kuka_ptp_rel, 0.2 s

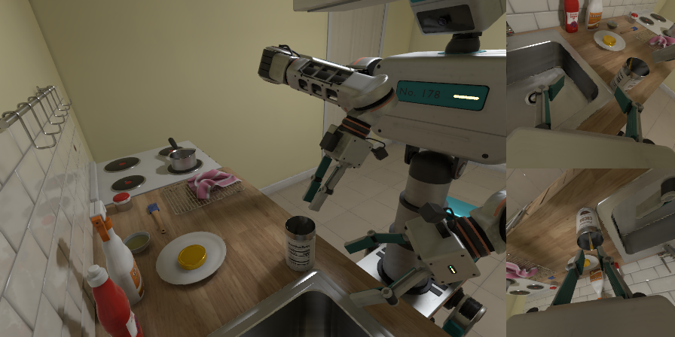R joints 109 12 -100 112 -138 112 -98, 510 -45 1108, 46 -16 -87, 34 94 0, 30. L joints 37 47 -44 128 -150 66 0, 558 121 1049, 58 -59 -55, -71 -70 0, 112. Torso joints 370. Camera 877 326 1457, -44 -78 -44, -85 52 -8

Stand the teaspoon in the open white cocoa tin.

R: PTP_REL {A1 1.53, A2 -0.36, A3 1.73, A4 0.25, A5 1.29, A6 1.93, A7 -0.91}
R: GRIP(58.3)
L: PTP_REL {A1 -0.02, A2 0.04, A3 0.02, A4 0.05, A5 0.01, A6 0.00, A7 0.02}
